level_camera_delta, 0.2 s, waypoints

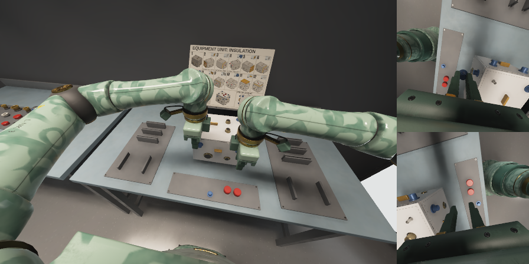R 139 393 243, 1 100 1, -17 1 -99, 28. L -9 362 300, 0 100 0, 17 0 99, 15. Base. Camera 574, 0 71 70, 100 0 0

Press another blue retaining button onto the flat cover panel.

R470549470499500501500 L507478544500500500485 B500500500
